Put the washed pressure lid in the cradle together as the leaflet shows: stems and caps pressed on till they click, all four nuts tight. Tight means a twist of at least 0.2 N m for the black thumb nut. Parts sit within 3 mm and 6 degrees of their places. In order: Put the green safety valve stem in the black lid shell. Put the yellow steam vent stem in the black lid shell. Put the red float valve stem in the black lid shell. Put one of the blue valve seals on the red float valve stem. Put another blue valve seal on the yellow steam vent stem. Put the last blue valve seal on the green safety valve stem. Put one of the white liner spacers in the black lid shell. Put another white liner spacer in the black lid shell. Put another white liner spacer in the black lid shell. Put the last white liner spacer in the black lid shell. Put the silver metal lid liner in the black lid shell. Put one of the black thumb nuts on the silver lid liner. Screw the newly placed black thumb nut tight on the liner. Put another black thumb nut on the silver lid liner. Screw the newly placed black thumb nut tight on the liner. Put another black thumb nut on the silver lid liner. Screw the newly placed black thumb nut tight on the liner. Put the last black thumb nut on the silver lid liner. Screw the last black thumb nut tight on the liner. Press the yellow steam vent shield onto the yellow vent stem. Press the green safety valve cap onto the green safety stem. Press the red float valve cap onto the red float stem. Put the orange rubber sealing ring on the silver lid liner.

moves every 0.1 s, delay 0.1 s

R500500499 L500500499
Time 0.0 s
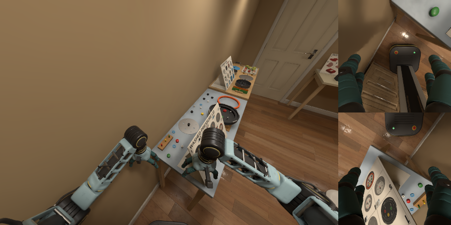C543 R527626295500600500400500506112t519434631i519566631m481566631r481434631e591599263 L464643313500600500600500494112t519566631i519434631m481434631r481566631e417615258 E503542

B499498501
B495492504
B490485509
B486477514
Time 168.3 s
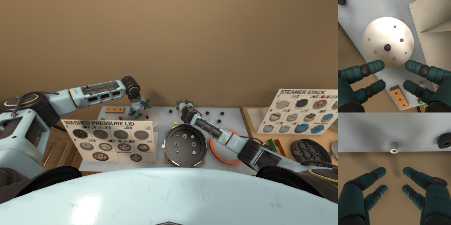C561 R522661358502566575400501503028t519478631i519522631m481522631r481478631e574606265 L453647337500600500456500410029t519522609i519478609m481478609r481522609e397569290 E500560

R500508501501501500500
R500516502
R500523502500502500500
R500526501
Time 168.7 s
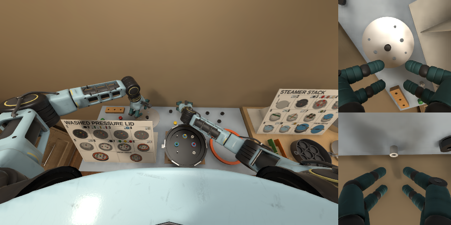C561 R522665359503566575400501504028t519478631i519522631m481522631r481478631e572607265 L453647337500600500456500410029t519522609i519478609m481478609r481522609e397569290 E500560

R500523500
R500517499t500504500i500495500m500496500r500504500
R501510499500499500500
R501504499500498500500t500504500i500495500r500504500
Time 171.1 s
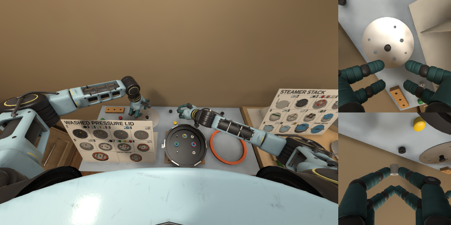C561 R515648338455566560421502438010t519487630i519513631m481506628r481495628e598592263 L453647337500600500456500410029t519522609i519478609m481478609r481522609e397569290 E500560

R485499440499456501500
R485499439499458501500
R487502444499464501500
R490504451500472501500
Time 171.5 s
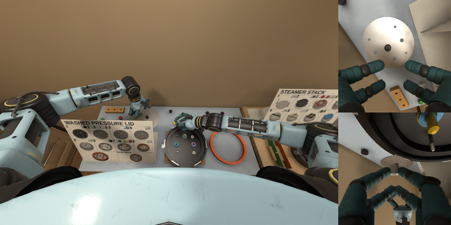C561 R508648316431566529462501408010t519486630i519512631m481506628r481495628e606577269 L453647337500600500456500410029t519522609i519478609m481478609r481522609e397569290 E500560

R493508462500482500500
R495509472
R496507482
hold
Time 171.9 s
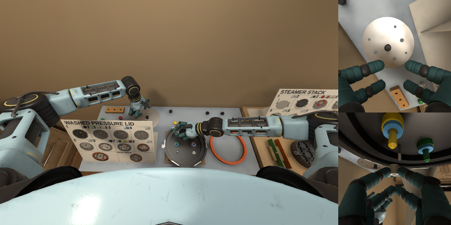C561 R506650304426566515481501402010t519486630i519512631m481506628r481495628e606570275 L453647337500600500456500410029t519522609i519478609m481478609r481522609e397569290 E500560

hold
hold
hold
hold
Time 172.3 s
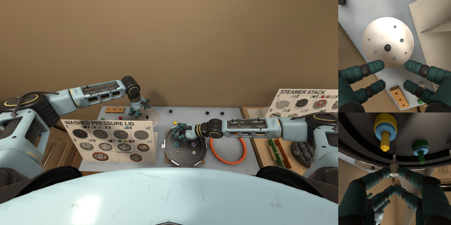C561 R505651303426566514482501402010t519486630i519512631m481506628r481495628e606571274 L453647337500600500456500410029t519522609i519478609m481478609r481522609e397569290 E500560

hold
hold
hold
R499500498
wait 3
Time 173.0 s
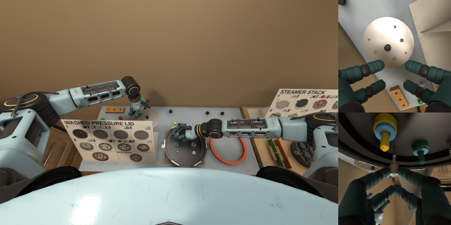C561 R505651303426566514482501402010t519486630i519512631m481506628r481495628e606571274 L453647337500600500456500410029t519522609i519478609m481478609r481522609e397569290 E500560

R501499498
R502499498
R502500498
R502501498
R502505498
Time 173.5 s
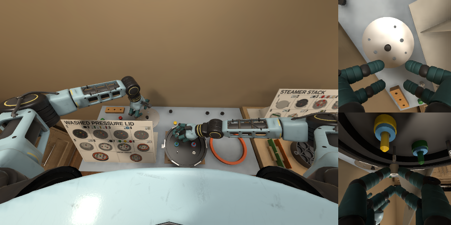C561 R506651302426566514482501402010t519486630i519512631m481506628r481495628e606571274 L453647337500600500456500410029t519522609i519478609m481478609r481522609e397569290 E500560

R501509498
R500511498
R500512499
R500513499
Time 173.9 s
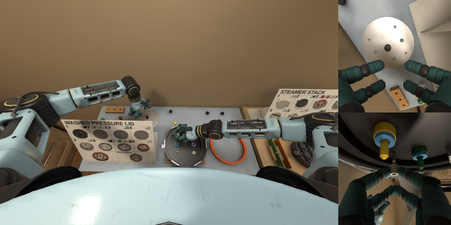C561 R506653302426566514482501402010t518486630i519512631m481506628r481495628e605572275 L453647337500600500456500410029t519522609i519478609m481478609r481522609e397569290 E500560

R501513499
R501512498
R501510498
R501506498
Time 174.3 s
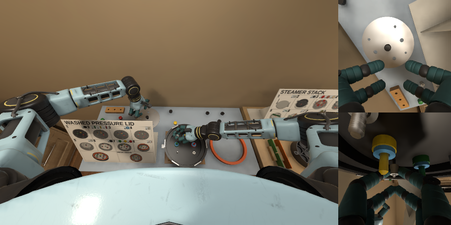C561 R506658302426566514482501402010t518486630i519512631m481506628r481495628e603573276 L453647337500600500456500410029t519522609i519478609m481478609r481522609e397569290 E500560

hold
hold
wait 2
Lt500505507i500495507m500495507r500506507
Lt500518518i500481518m500481518r500519518
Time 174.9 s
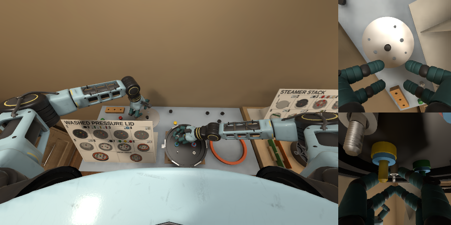C561 R507660302426566514482501402010t518486630i519512630m481506628r481495628e603574276 L453647337500600500456500410029t519522609i519478609m481478609r481522609e397569290 E500560

Lt500532520i500466521m500466521r500534521
Lt500534513i500467515m500467515r500533515
Lt500522505i500474505m500473505r500527505
Lt500512500i500486500
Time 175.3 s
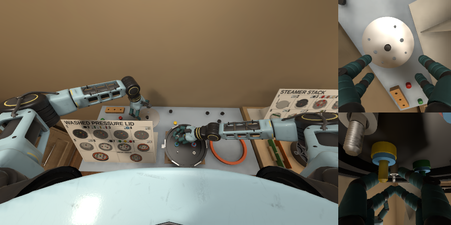C561 R507660302426566514482501402010t518486630i519512630m481506628r481495628e603574276 L453647337500600500456500410090t519554631i519448631m481448631r481552631e397569290 E500560

hold
Lm500498500r500502500
Rt500509497i500485493m500492496r500508496 Lt500495500i500507500m500507500r500493500
Rt500503499i500495498m500497499r500503499 L493501498t500487500i500513500m500513500r500487500
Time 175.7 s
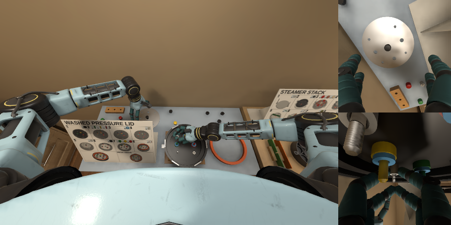C561 R507660302426566514482501402010t518486630i519512630m481506628r481495628e603574276 L453647337500600500456500410112t519565631i519435631m481434631r481566631e397569290 E500560

R501498499t500499500i500501500m500501500r500499500 L485502497501498501500t500488500i500512500m500512500r500488500
R500495499t500497500i500503500m500503500r500497500 L473504493502490504500t500488500i500511500m500511500r500489500
R500491498t500497500i500503500m500503500r500497500 L464506489503481507500t500488500i500512500m500511500r500489500
R499486498 L457507486503472511500t500488500i500512500m500512500r500489500
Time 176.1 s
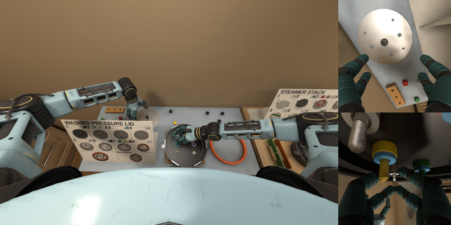C561 R507659302426566514482501402015t518484631i519515631m481509628r481493628e603574276 L447648336498600501462500408084t519549631i519449631m481449631r481551631e394569288 E500560

R500481498t500500499m500504501r500495501 L454508486503466514500t500488500i500512500m500511500r500489500
R505474499500501499500t501500500i500502500m500506502r500493502 L454508486501462516500t500488500i500512500m500511500r500489500e494500494
R513469500499503498500t500500501m500506502r500493502 L457509487500460517500t500488500i500512500m500511500r500489500e499500499
R528469502498509493500t500499501m500505502r500494502 L459508489498460517500t500488500i500512500m500512500r500488500
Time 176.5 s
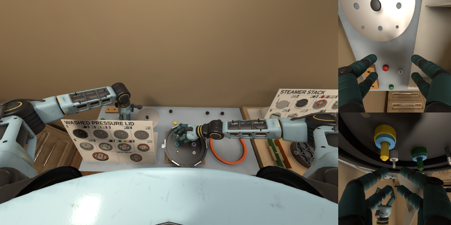C561 R508652302427567515481501402018t519483631i519517631m481513630r481487630e606571274 L431651332481598499502500400054t519534631i519464631m481462631r481538631e389569283 E500560

R543472504496516487500 L460508489496460517500t500493500i500512500m500512500r500488500
R555479505494522482500 L459507490494460516500t500495500i500505500m500511500r500489500
R561485506491527478500m500502500 L457508490492461515500t500496500i500506500m500506500r500494500
R564489508488530477500m500501500r500499500 L458511491491465513500t500498499i500503499m500502499r500498499
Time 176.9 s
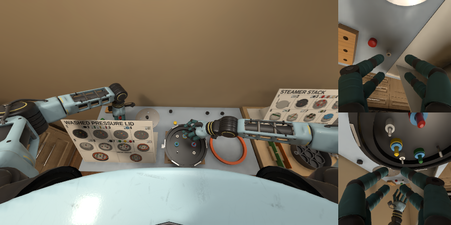C561 R523643304442578523462500407020t519482631i519518631m481517631r481483631e615565263 L416654328467593481548500413034t519524631i519474631m481475631r481525631e390570284 E500560

R565490509485533476500 L462514492492471510500t500494499i500509498m500507498r500493498
R566491510483533477500 L472516495495481507500t500499500i500502500m500502500r500498500
R567491509481533479500 L482517497498490504500
R568492508480531482500 L491512498
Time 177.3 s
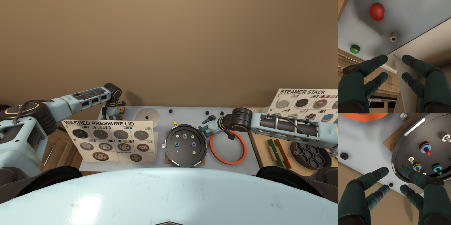C561 R547640307475594524430500428020t519482631i519518631m481518631r481482631e619558256 L403659326466586462574500433024t519520631i519480631m481479631r481521631e394573285 E500560

R569493507480529484500 Lt500501500
R565496506482524488500 Lt500501500i500499500
R558501505485519491500
R543506503491512495500
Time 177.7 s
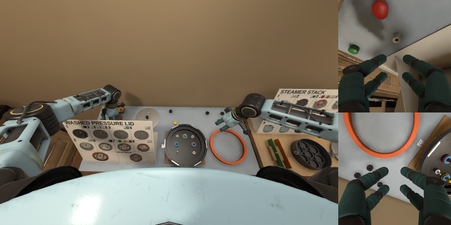C561 R570638310497600506411500455020t519482631i519518631m481518631r481482631e620555254 L402661326466586462575500434027t519522631i519478631m481478631r481522631e395575285 E500560

R528510501
R515508499
R506504499
hold
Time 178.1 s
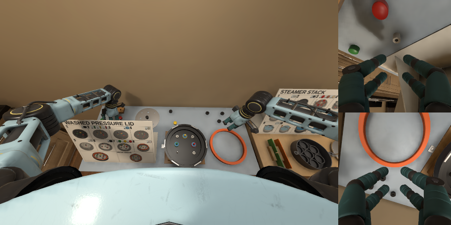C561 R580641310500600500408500462020t519482631i519518631m481518631r481482631e620554252 L402661325466586462575501434028t519522631i519478631m481478631r481522631e395575285 E500560

hold
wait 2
L502508499500501500500
L503516498
L504524498500502500500
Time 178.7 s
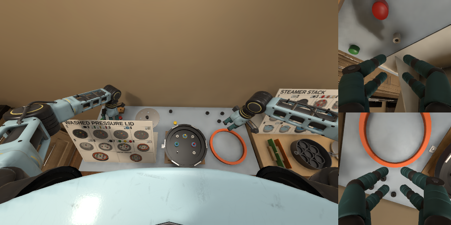C561 R580641310500600501408500462020t519482631i519518631m481518631r481482631e620555252 L402662326466586462575500434028t519522631i519478631m481478631r481522631e395575285 E500560

L504526499
L502523499
L501517499t500495500i500505500m500505500r500495500
L500510499500499500500
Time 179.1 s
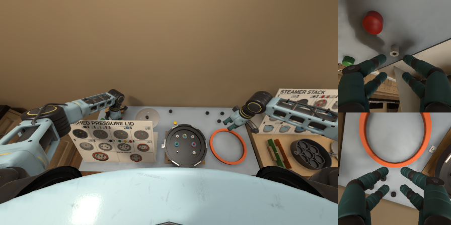C561 R580641310500600501408500462020t519482631i519518631m481518631r481482631e620555252 L403671325465586462574500432028t519522631i519478631m481478631r481522631e401580287 E500560

Lt500495500i500505500m500505500r500495500
Lt500495500i500505500m500505500r500495500
L500500499501499500500t500495500i500505500m500505500r500495500
Lt500495500i500505500m500505500r500495500
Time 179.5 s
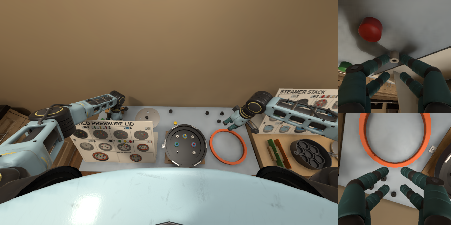C561 R580641310500600501408500462020t519482631i519518631m481518631r481482631e620555252 L403673325465585461574500433016t519516631i519484631m481484631r481517631e403581287 E500560

Lt500501500i500500499m500505500r500495500
L499498498t500496498i500508497m500506497r500494497
L499496498t500491496i500515494m500512494r500488494
L499493498t500486494i500520491m500516491r500484491
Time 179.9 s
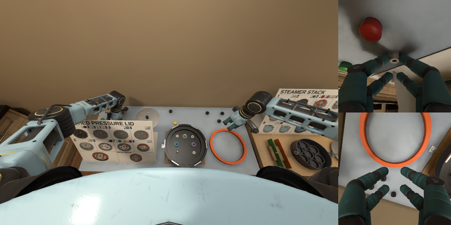C561 R580641310500600501408500462020t519482631i519518631m481518631r481482631e620555252 L403673325466586462575500434013t519514631i519485631m481490631r481511631e403581287 E500560

L500490499r500487494
L500486499i500515493m500512494e493490501
L501482499r500488494
L500500499t500503503i500495504m500496503r500504503
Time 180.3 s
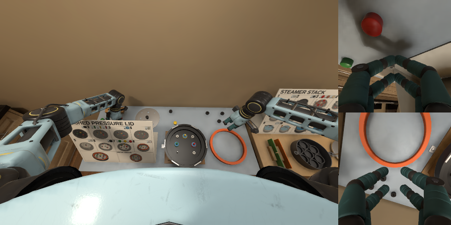C561 R580641310500600501408500462020t519482631i519518631m481518631r481482631e620555252 L403670325466586462575501434000t519506628i519495627m481495628r481506628e400580287 E500560

Lt500502501i500500501m500500501r500499500
Lt500496499i500508497m500509497r500491497
Lt500490495i500516492m500516492r500484492
Lt500491496i500514493
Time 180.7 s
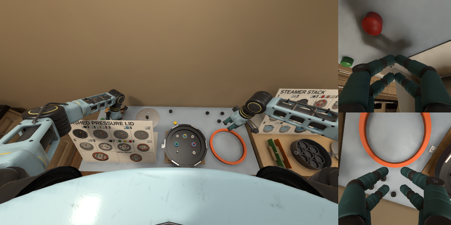C561 R580641310500600501408500462020t519482631i519518631m481518631r481482631e620555252 L403670325466586462575500434000t519508629i519494629m481494629r481506629e401579287 E500560

hold
Lt500504502i500495503m500496502r500504502
Lt500501501i500500501m500501500r500499500e502493505
Lt500502502i500495502m500497502r500504502e503488509
Le504485512
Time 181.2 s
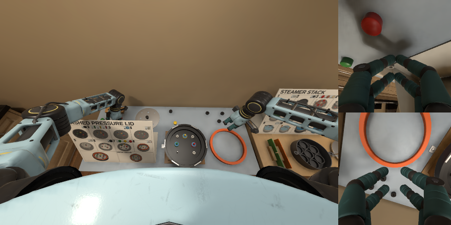C561 R580641310500600501408500462020t519482631i519518631m481518631r481482631e620555252 L404670325466586462575500434000t519509630i519494630m481493630r481507630e401579287 E500560

Li500497501r500502501e505486511
Lm500499500
hold
hold
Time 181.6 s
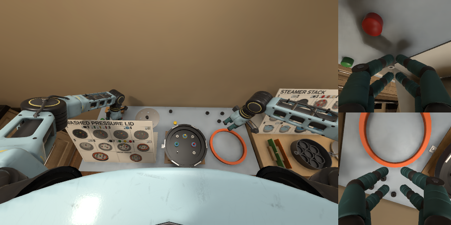C561 R580641310500600501408500462020t519482631i519518631m481518631r481482631e620555252 L403670325465586462575501434003t519510631i519491631m481491631r481509631e402574291 E500560

hold
L497497497500498500500t500508500i500492500m500492500r500508500
L494493496499495500500t500512500i500488500m500488500r500512500
L490489493498490501500m500489500r500511500
L486487490497485502500
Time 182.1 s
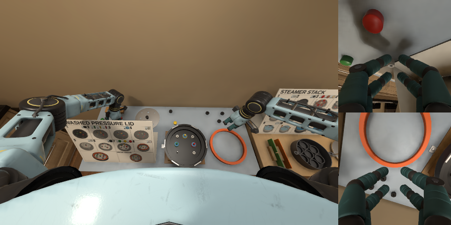C561 R580641310500600501408500462020t519482631i519518631m481518631r481482631e620555252 L403670325466586461576501435011t519514631i519487631m481487631r481513631e401573291 E500560

L484488489497483502500i500497500
L484491489497484502500
L488495492498488501500
L492498494498492501500
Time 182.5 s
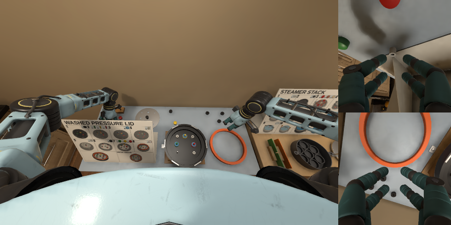C561 R580641310500600501408500462020t519482631i519518631m481518631r481482631e620555252 L398665322473584453587500450027t519522631i519479631m481479631r481521631e398572289 E500560

hold
hold
hold
L499504496
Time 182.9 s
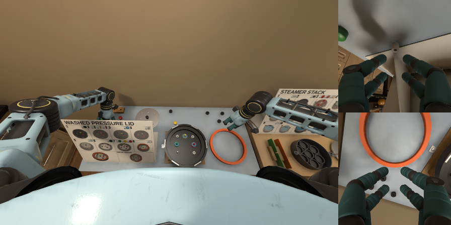C561 R580641310500600501408500462020t519482631i519518631m481518631r481482631e620555252 L396665320475583449590500457027t519522631i519479631m481478631r481522631e398573289 E500560

L498509494
L497514493501499500500
L497515493
L497515493
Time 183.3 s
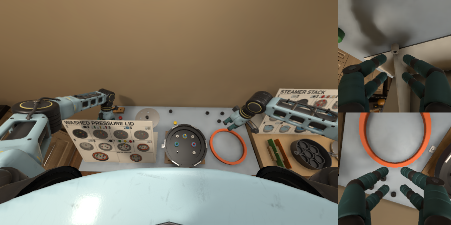C561 R580641310500600501408500462020t519482631i519518631m481518631r481482631e620555252 L395668319475582449590500457027t519522631i519479631m481478631r481522631e398574288 E500560

L497512493
L498508495
L498505497
hold
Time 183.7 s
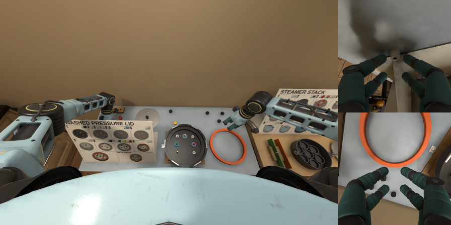C561 R580641310500600501408500462020t519482631i519518631m481518631r481482631e620555252 L395672317476583449591500457027t519522631i519479631m481478631r481522631e399577288 E500560

hold
hold
Lt500494500i500505500m500505500r500495500
hold
Lt500494500i500505500m500505500r500495500
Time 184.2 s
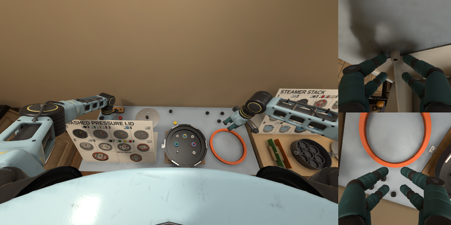C561 R580641310500600501408500462020t519482631i519518631m481518631r481482631e620555252 L394673317476583450590500457027t518521631i519479631m481479631r481522631e399577288 E500560

Lt500498500i500502500
Lt500496498i500506498m500506498r500494498
Lt500498500i500503500m500503500r500497500
Lt500496499i500505499m500504499r500496499
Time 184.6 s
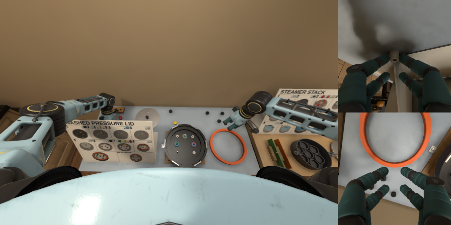C561 R580641310500600501408500462020t519482631i519518631m481518631r481482631e620555252 L394673317476583450590501457014t518515631i519484631m481485631r481515631e399577287 E500560

Lt500494498i500509497m500507497r500493497
L501500499t500492497i500512495m500510496r500490496
Lt500494498i500510496m500506498r500494498
Lt500494498r500497499
